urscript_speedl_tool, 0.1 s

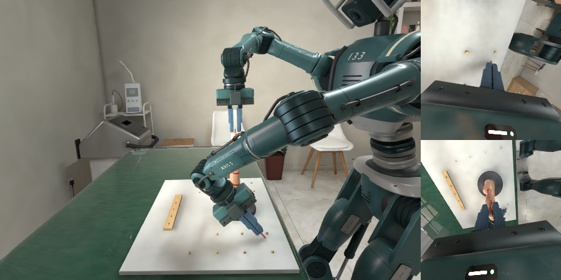R 72 162 815, 1 100 0, 100 -1 -3, 12. L 111 405 638, 64 77 -1, 77 -64 -1, 1. Base. Camera 452, -1 24 97, 100 4 0

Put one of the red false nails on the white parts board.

speedl(in_tool([0.000, 0.000, 0.000, 0.00, 0.00, 0.00]), a=5) # right
rq_move(228) # right
speedl(in_tool([-0.001, -0.011, 0.006, 0.00, 0.00, 0.00]), a=5) # left
rq_move(255) # left
set_base([0.000, 0.000, 0.00])
